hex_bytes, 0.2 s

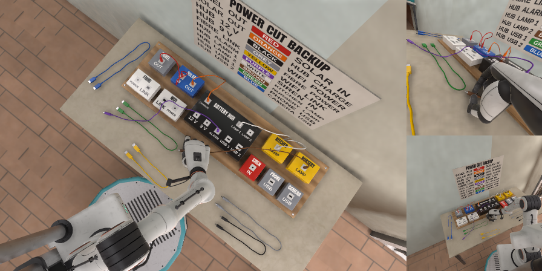R -85 1278 123, -28 95 15, 12 -12 99, 0, tips 25 53 154, 26 79 157, 9 64 89, -14 60 80, -31 59 72. Base. Camera 1277, 0 99 15, 100 0 0

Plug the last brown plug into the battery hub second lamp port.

8038057F3800800800FFF800800800800800800800800800800800800800800800800800800
